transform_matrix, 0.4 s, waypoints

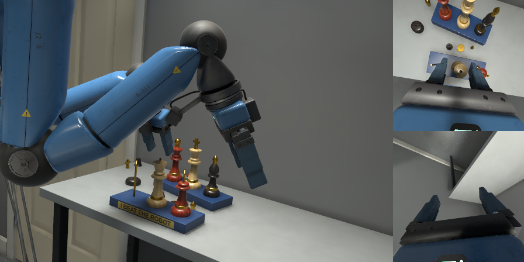R 375 -359 281, 41 -20 -89, 49 87 3, 94. L 470 100 194, 43 19 -88, 41 -91 0, 52. Base. Camera -95 -835 467, 58 79 -19, 81 -57 10
right matrix: -0.768 0.490 0.413 0.375 0.448 0.871 -0.200 -0.359 -0.457 0.032 -0.889 0.281; gripper: 0.094
left matrix: 0.806 0.406 0.432 0.470 0.359 -0.914 0.189 0.100 0.471 0.003 -0.882 0.194; gripper: 0.052
base: 0.000 0.000 0.000

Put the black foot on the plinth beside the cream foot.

right matrix: -0.768 0.490 0.413 0.375 0.448 0.871 -0.200 -0.358 -0.458 0.031 -0.889 0.281
left matrix: 0.794 0.432 0.427 0.501 0.382 -0.902 0.202 0.240 0.472 0.003 -0.882 0.145; gripper: 0.069
base: 0.000 0.000 -0.001
